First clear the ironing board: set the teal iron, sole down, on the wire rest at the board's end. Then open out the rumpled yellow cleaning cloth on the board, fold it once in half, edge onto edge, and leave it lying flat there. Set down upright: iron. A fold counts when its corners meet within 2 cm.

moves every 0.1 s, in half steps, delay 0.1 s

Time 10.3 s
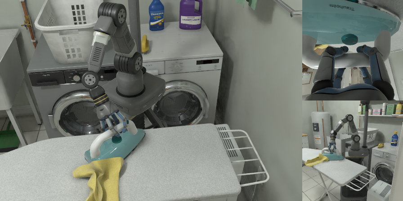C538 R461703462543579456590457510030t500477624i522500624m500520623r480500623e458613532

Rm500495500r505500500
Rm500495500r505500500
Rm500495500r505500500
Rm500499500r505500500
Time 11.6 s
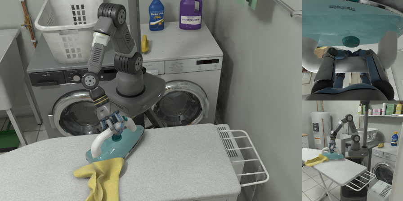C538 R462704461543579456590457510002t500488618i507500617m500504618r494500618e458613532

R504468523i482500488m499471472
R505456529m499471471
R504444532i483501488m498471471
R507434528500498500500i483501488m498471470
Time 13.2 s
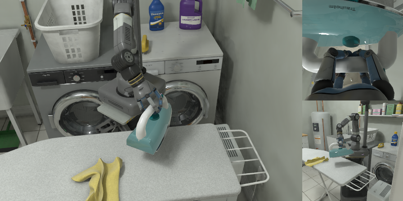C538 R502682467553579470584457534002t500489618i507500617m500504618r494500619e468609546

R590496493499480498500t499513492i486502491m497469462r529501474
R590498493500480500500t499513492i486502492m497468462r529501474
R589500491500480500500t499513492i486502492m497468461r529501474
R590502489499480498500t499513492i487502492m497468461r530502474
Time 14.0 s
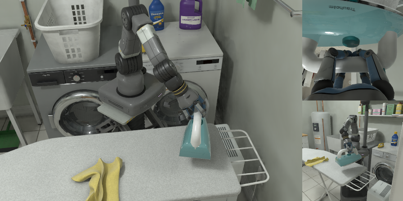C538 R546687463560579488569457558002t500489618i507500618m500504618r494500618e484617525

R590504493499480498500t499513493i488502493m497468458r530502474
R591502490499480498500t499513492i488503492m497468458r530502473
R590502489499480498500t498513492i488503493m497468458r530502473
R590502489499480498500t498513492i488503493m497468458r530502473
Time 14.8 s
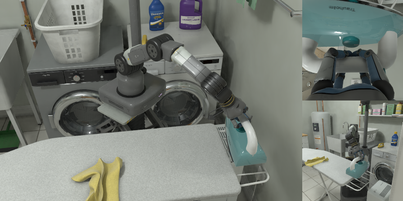C538 R584693460561579504551457575002t500489618i508500618m500504618r495500618e505640509

R505528497t498512493i489503494m497468457r530502473
R496518497t498512493i489503494m497468457r530502473
R493504499t498512493i489503494m497468457r530502473
Rt498511494i489503494m497468457r530502473
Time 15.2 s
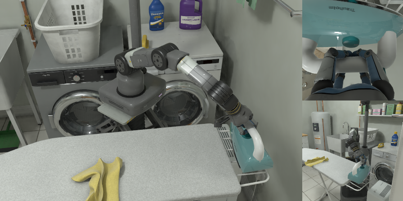C538 R589700459562579506548456576002t500489618i508500618m500504617r495500618e508647507

Rt498511494i489503494m497468457r531502473
Rt498511494i489503494m497468457r531502473
Rt498512493i489503493m497468456r531502472
Rt498512493i489504493m497468456r531502472
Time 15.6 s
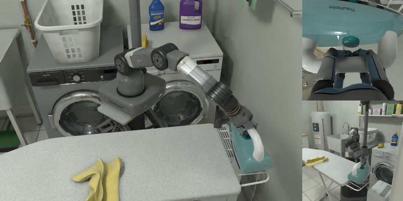C538 R588700459562578506548456576002t500489618i508500619m500504618r495500618e508646507

R492488502t498511493i489504493m498468456r531502472
R492488502499500503500t498511493i489504494m498468456r531502472
Rt498511493i490504494m498468456r531502472
Rt498511494i490504494m498468456r531503472
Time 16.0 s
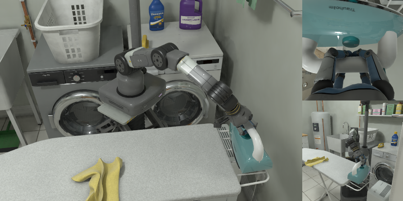C538 R588700459561579506549457576002t500489618i508500618m500504617r495500618e508646507

Rt498511494i490504494m498468456r531503472
R495494503t498511494i490504494m498468456r531503472
R500510500500496500500t498511494i490504495m498468456r531503472
R503526496500494500500t498511494i490504495m498468456r531503472
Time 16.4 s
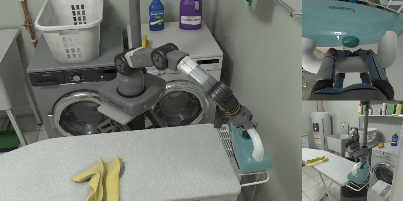C538 R589702459561579506548457577002t500489618i508500618m500504617r495500618e509648506

R506532494500494500500t497511494i490504495m498468456r531503472
R504526495t497511494i490504494m498468456r531503472
R499510498t497511494i490504494m498468456r531503472
Rt497511494i490504494m498468456r531503472
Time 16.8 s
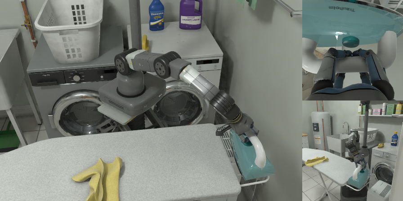C538 R590709458561579508545457578002t500489618i508500619m500504617r495500618e511655504

Rt497511494i490504494m498468456r531503472
Rt497511494i490504494m498468456r531503472
Rt497511493i490505494m498467455r531503472
R496496500t497511493i490505494m498467455r531503472
R494500501t497511494i490505495m498467456r531503473
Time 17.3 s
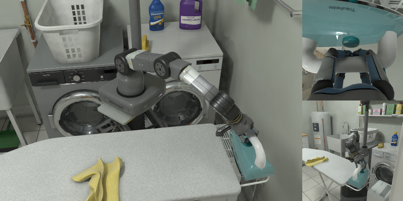C538 R590709458561579508546457578002t500489618i508500619m500504617r495500618e511655504

R494502501t497510494i490505494m498467455r531503472
R494502501t497510494i490505494m498467455r531503472
R495504503t497510494i490505494m498467456r531503473
R493506504t497510495i490505494m498467455r531503473
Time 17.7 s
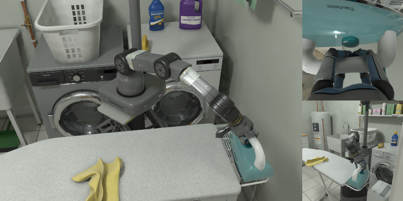C538 R591711458561579508545457578001t500490617i508500619m500504617r495500618e511656504

R494490501500500500500t497511495i488505494m498466454r532503472
R494490501t497510495i488505494m498466454r533503472
R495492503500500500500t497511494i488505493m498465453r533503471
Rt497512494i487505493m498465453r533504471
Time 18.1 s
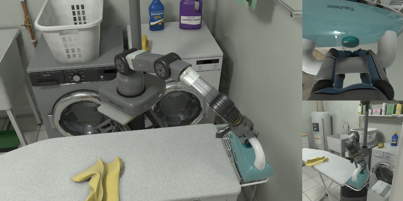C538 R591711458561579508546457578000t500490618i508500619m500504618r495500619e511655504

Rt497512493i487506492m498465452r533504470
Rt497512493i486506492m498465452r534504470
Rt497512493i486506492m498464452r534504470
R495494503t497512493i486506492m498464452r534504470
R494498501t497512493i486506492m498464451r534504470
R492500502t497512493i486506492m498464451r534504469
R492502502t497511493i486506491m498464450r534504469
Rt497511493i486506491m498464450r534504469
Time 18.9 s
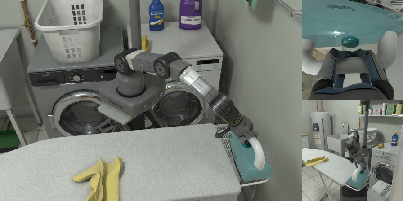C538 R590711458561579508545457578000t500491618i508500620m500504618r495500619e511655504

Rt497511493i486506491m498464450r534504469
Rt497511494i486507492m499464450r534504469
Rt497511494i486507491m499464450r534504469
R494490501t497511494i486507491m499464450r534505469
Rt497511493i485507491m499464449r535505469
R496492500t497511493i485507491m499463449r535505469
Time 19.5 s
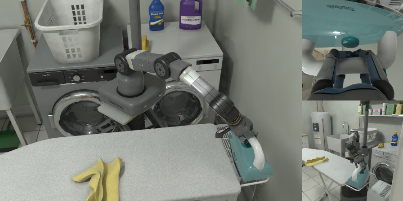C538 R590711458561579508545457578000t500491619i508500620m500504619r495500620e511655504

Rt497511493i485507491m499463449r535505469
R494490501t497511493i485507490m499463448r535505468
Rt497512493i484507490m499463448r535505468
Rt497512493i484507490m499463448r535505468
Rt497512493i484507490m499463448r535505468
Rt497512493i484507490m499463448r535505468
Rt497512493i484507490m499463448r535505468
Rt497512493i484507490m499463447r535506468
Rt497512492i484507489m499463447r535506468
Rt497512492i484507489m499463447r535506468
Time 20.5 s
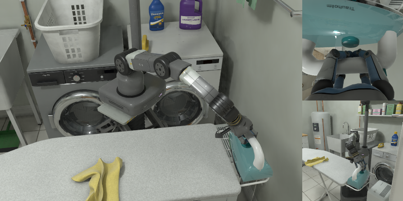C538 R590711458561579508545457578000t500491619i508500620m500504619r495500620e511655504

R497496502500500500500t498508496i489502494m498469469r526503481
Rt500502499i497501499m499491494r507501497
Rt500498500i501500500m500501500r499500500
Rt500497500i503500500m500503500r497500500
Rt500493500i507500500m500509500r492500499
